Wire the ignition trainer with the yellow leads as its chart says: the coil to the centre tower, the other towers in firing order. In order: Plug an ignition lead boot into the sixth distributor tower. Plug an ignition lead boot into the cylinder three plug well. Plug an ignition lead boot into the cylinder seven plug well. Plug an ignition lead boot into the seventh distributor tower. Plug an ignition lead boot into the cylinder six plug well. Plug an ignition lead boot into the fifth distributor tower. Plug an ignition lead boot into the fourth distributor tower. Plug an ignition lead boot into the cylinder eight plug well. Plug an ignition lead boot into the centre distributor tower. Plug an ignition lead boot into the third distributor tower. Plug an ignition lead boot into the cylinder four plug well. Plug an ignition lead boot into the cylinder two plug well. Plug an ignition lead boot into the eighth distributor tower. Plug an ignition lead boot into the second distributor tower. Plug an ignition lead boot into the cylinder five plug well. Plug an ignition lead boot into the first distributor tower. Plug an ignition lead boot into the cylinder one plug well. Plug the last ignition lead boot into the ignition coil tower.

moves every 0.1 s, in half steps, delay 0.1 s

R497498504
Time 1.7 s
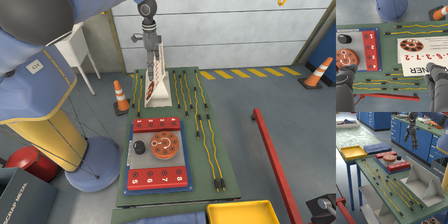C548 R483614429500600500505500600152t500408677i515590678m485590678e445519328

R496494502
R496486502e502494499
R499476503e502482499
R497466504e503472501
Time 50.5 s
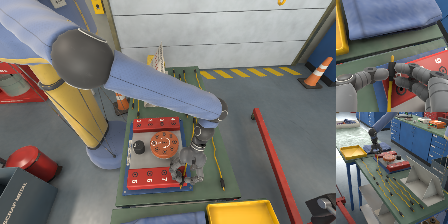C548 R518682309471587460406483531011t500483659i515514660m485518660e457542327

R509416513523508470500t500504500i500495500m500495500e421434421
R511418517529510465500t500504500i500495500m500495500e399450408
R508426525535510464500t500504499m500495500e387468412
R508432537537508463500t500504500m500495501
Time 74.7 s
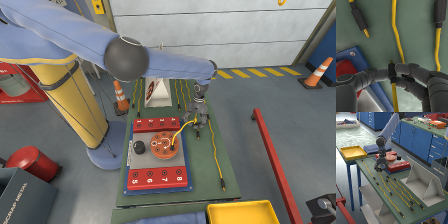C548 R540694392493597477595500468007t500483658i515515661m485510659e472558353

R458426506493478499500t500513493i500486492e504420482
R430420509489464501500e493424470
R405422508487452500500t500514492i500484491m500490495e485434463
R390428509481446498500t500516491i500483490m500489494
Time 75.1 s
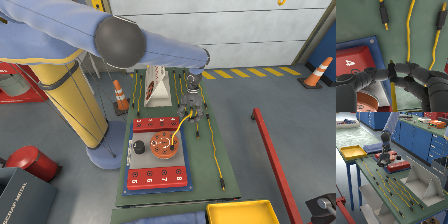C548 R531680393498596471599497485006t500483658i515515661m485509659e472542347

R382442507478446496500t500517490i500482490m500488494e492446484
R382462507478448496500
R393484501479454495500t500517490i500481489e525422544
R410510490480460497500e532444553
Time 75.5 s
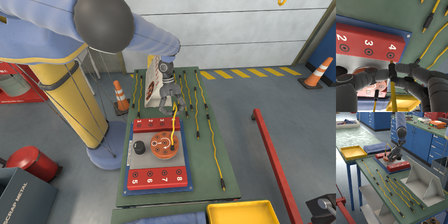C548 R507667394517590460596494527005t500484658i515515661m485508659e469530342

R434522485484466499500e516490526
R467536483491480500500t500514492i500481489m500496498e500522500
R489538483t500512493i500482489m500499499
R500522491t500513492
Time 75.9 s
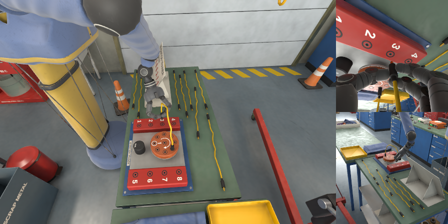C548 R493672391530585457586495550002t500485658i515516662m485503657e473525349

R502508499t500514492i500481488m500498499
Rt500515491i500479487m500496498
hold
hold
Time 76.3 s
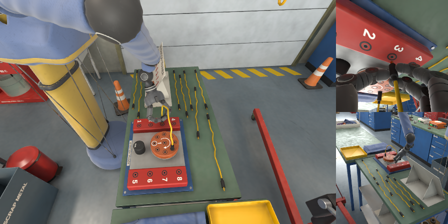C548 R494676389529585456586496550002t500485658i515516662m485504658e473528349

R496498502
hold
hold
Ri500478486m500497499
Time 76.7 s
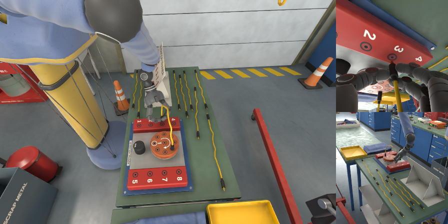C548 R493676389529585456586496550002t500485658i515516662m485504658e473528349

R496498502
hold
hold
hold
R498500501509498500500
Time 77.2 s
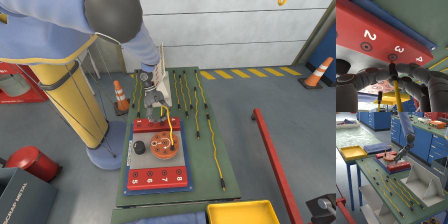C548 R493676389529585456586496550002t500485658i515516662m485504658e473528349

R498504501521498501500e435516401
R498508496527500500500t500516491i500476484e410538373
R498510496524500499500t500517490i500475483m500496498e407548381
R497510499515500499500e430548421
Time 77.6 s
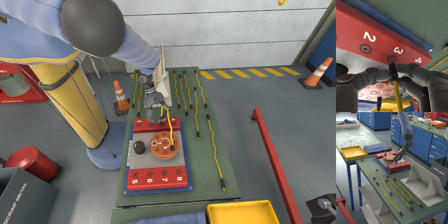C548 R493677389529590467586490550002t500485658i515516662m485504658e463531333

R502506504506500499500e462532457
R501510506
R500504504
R499502503
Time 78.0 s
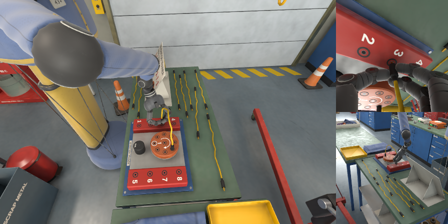C548 R493680389529592473586487549002t500486658i515516662m485504658e454539324

Ri500474482m500497500
R498500501
hold
hold
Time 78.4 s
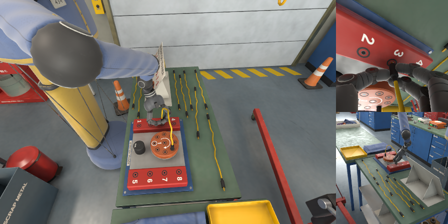C548 R493680389529592473586487549001t500486658i515516662m485503659e454539323

R499508503502500499500
R498516501
R498518501502500499500i500474481m500498499
R498520501502500499500
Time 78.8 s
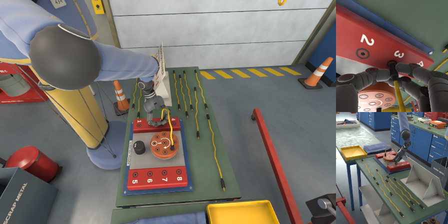C548 R493682389529592474586486549001t500486658i515517662m485503659e453540323

hold
Rt500517489i500478489m500492492
R499502503
R499496503
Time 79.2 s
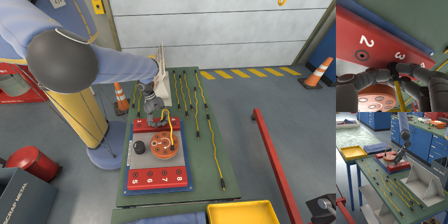C548 R493683388530592475586485549001t500486657i515517662m485502658e452541321

R499494503m500495496
hold
hold
R499496503t500509495i500488495m500498498
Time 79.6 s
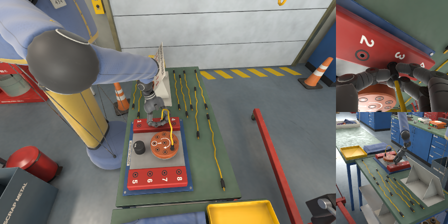C548 R493683388530592475586486549000t500486658i515517662m485500657e452541321

Rt500499500i500499500m500500499
Rt500498500i500501500m500501500
Rt500497500i500503500m500503500
Rt500496500i500505500m500504500
Rt500492500i500508499m500514501
Rt500491500i500510498m500520501
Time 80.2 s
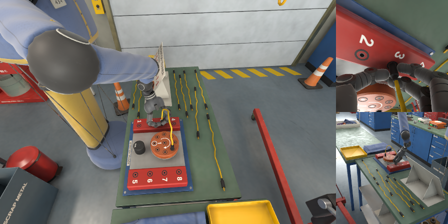C548 R493683388530592475586485549007t500483658i515520662m485503657e452541321

Ri500504498m500522501
Ri500500499m500519502
Rm500507502
Rm500500502
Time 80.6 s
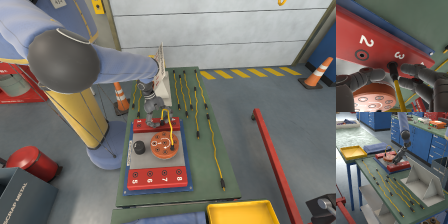C548 R493683388530592475586486549029t500475658i515526660m485526659e452541322

Rt500500501
R496492505
R495486507500498500500
R494470519500496500500
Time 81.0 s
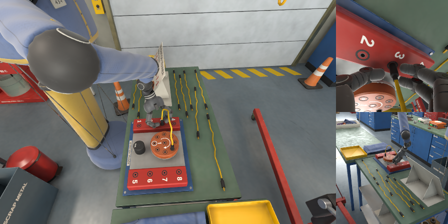C548 R493682389530592475586485549028t500474659i515525660m485525660e452541322

R491448534500494500500e512468510
R493426548496488505500e531450534
R501410563490482512500
R519400560479474524500e568422584
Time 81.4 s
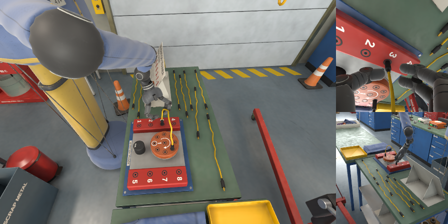C548 R492670397530592476582488556028t500474659i515525660m485524660e456534325

R541396540466464538500e576406605
R558406513463454546500e563402605
R570428484467448546500e539418576
R571456459475448544500e519454546
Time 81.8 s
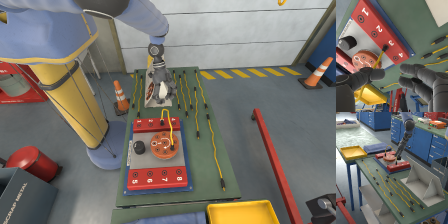C548 R501649402514591462560523577027t500474659i515525660m485524660e470514345

R573478437484448540500e504474516
R572502425489448535500
R573518420494448532500
R571532419498448530500
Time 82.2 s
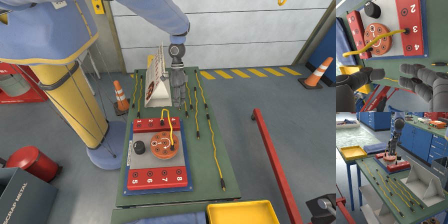C548 R518647387504589455515544589027t500474659i515525660m485524660e472507350

R571542411499446530500e499526489
R571546407499446530500e501528493
R569550406501446529500e504532498
R566554405503446528500e506536504
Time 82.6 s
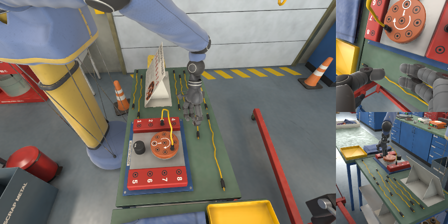C548 R534657367499590456468541585027t500474659i515525660m485524660e472511348

R565552404505444527500e508538507
R562554403505442527500
R561554404504442525500
R559552404505440522500
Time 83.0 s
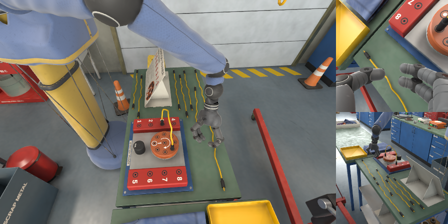C548 R549670345496591459427525564027t500474659i515525660m485524660e474519351

R555550402504440521500
R552548397504438521500
R545544409502442517500e504586512
R537540423500450513500e494602501
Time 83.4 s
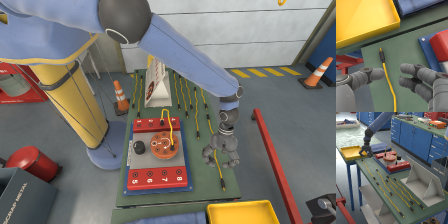C548 R561681322497592461404507525027t500474659i515525660m485524660e477531356

R523540443500462509500e493594504
R511538465497476504500e493582508
R504528487498488501500e496568513
R499518498e497548515
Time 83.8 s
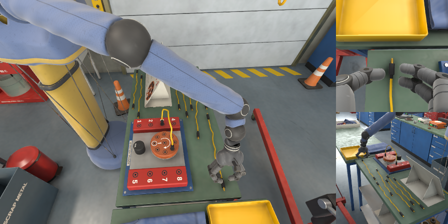C548 R567690311499592461400500501027t500474659i515525660m485524660e476548356

R496508502e497534513
hold
hold
hold
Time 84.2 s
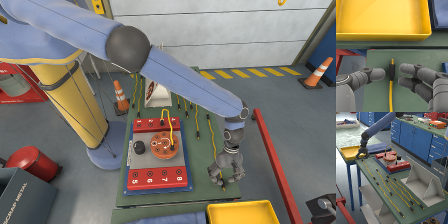C548 R567692311500592461400500500027t500474659i515525660m485524660e475552356

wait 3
R497494504
hold
hold
R496498505i500499500m500499500
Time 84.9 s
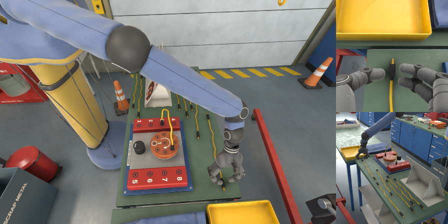C548 R567692311500592461400500500027t500474659i515525660m485524660e475552356

R496516505t500504500i500495500m500495500
R496534506e498566530
R496534505t500504500i500495500m500495500e497572529
R495522503t500504500i500495500m500495500e500558527
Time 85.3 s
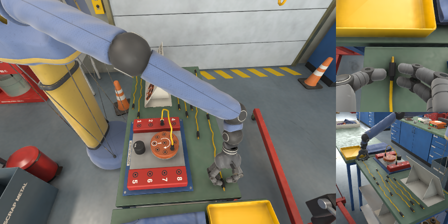C548 R567698312500592461400500500020t500478659i515521660m485520660e475557357

R496508502i500495500m500495500
R496500505t500503499i500495499m500495500
Rt500504500i500495500m500496501
Rt500504500i500495500m500496501
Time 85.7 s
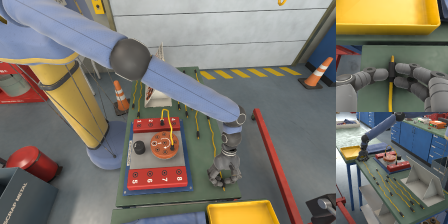C548 R566700312500592461400500500011t500481659i515515660m485515659e474562358

Rt500501500i500495500m500501501
Rt500502498i500497498m500498499
Rt500509493i500492494m500493496
R497490504t500516490i500487492m500488494
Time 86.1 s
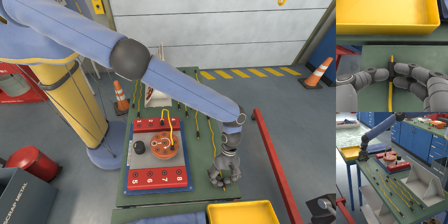C548 R566700312500592461400500500009t500482659i515514661m485514659e474562359

R496476502502502499500t500517489i500485491m500487493
R485448497511508495500t500517490i500485492e482466448
R470428495522512491500t500514492i500488494m500489495e458448400
R459428490532516488500e439450385
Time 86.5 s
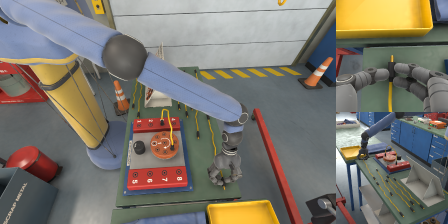C548 R565693311501594466400503504008t500483659i515514660m485513659e472556352

R451442492537518490500t500516490i500486492m500488493e428468395
R450450494539518489500t500517489i500485491m500486492
R451452496539518489500t500518488i500484490
R443456494539516489500i500484491m500485492
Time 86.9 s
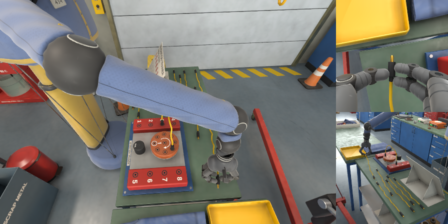C548 R555681310507599490402509519008t500483659i515514660m485513660e455545325

R436458493538516487500
R431460493538516487500
R428462492537514485500
R427464490535514484500
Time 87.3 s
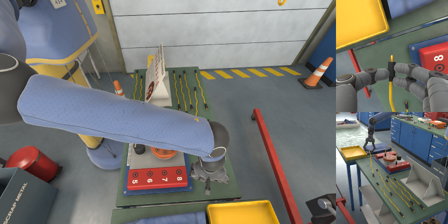C548 R542673309517597515406511533008t500483659i515514660m485513660e431542304

R423464490535516484500
R424466492536516482500
R421470491536516479500
R418472493537516476500e362512459
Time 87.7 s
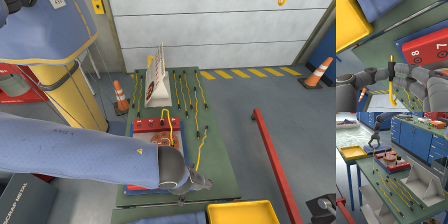C548 R526666307532588535413513547008t500483659i515513660m485513660e401543289

R417472496537516476500
R420478503537518476500
R425492512538518478500
R429500519538518478500
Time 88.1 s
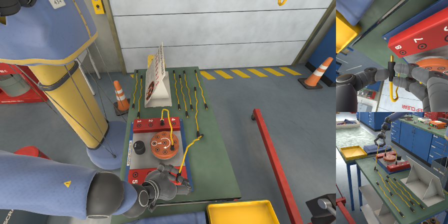C548 R510661307551570550422513562008t500483659i515513660m485513660e371545281

R434506525538518478500t500520487i500483491m500485491
R441524535538516483500
R450544544537512485500
R471550540527508491500
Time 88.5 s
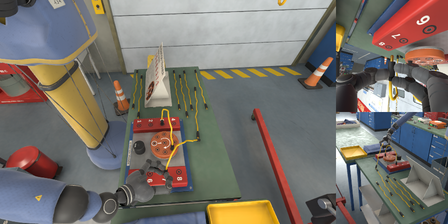C548 R497664313565549558432503573006t500483660i515513660m485511659e354548280

R491548531515504494500
R501536524t500518488i500485492m500488493
R502520512t500516490i500487494m500490495
R501506506
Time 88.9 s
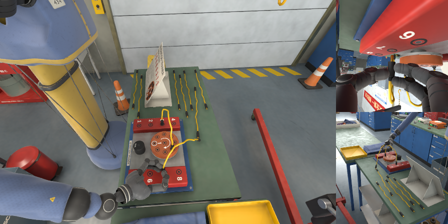C548 R495674318568541561434498575006t500483660i515513660m485510659e356556281

hold
hold
hold
hold
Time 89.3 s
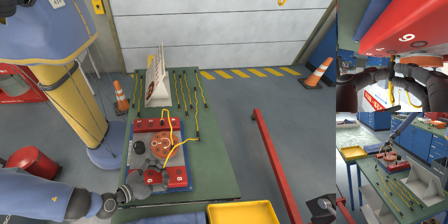C548 R496675318568540561434498575006t500483660i515513660m485510660e357557281

hold
R501496502
hold
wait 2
R499502503502500495500
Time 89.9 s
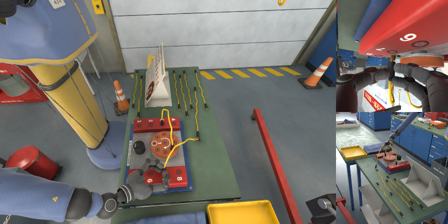C548 R496675318568540561434498575006t500483660i515513660m485510660e357557282

R499506503504500491500
R497512504504500494500t500517489i500486493m500489494
R497512504t500516490i500487494m500490495
R497510504501500497500e513514504
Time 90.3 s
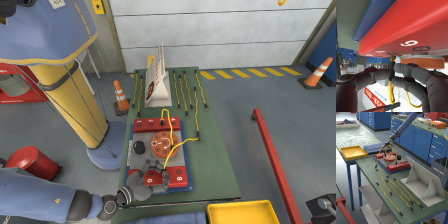C548 R496676318570536562434499575006t500483661i515513660m485510660e358560282

R497508504e515512503
Rt500518488i500485492m500488493
R498502501t500520486i500484491m500487492
Rt500522485i500482490m500486491
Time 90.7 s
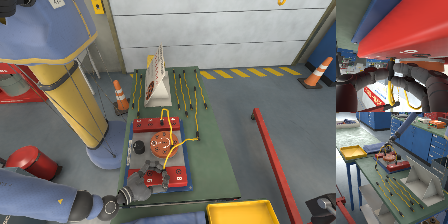C548 R496678319570535562434500575006t500483661i515512661m485510660e360561282

hold
hold
Rm500485491
hold
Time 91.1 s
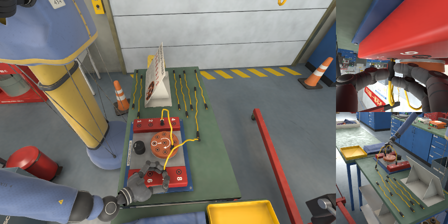C548 R496679318570535562434500575006t500483661i515513661m485510660e360561283

hold
R497502504
R497508504
R497514504499500498500
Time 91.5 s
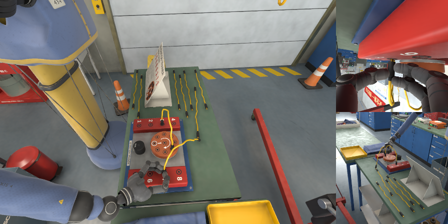C548 R496679318570535562434500575006t500483661i515513661m485510660e360561283

R497520504
R496524502
R496520502498502501500
R496520502498502501500
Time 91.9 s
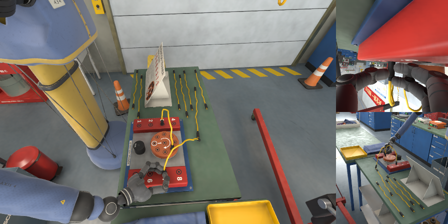C548 R496681319571534562434501575006t500483661i515513660m485510660e361563283

R496518502
R496508502
R496496502
R497494504
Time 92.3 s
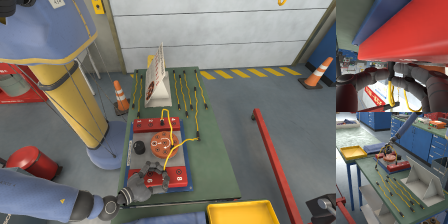C548 R496681319571535561434501575006t500483661i515512660m485510660e361563283

hold
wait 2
Rt500519487i500485492m500488493
Rt500509493i500495496m500498496
Rt500497497i500507499m500510500
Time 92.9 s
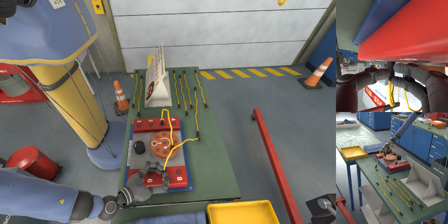C548 R496680319571535561434501575006t500483661i515512661m485510660e360562283

Rt500492499i500512500m500514500
Rt500490500i500513500m500515501
Rt500492500i500508501m500508501
Rt500497499i500503500
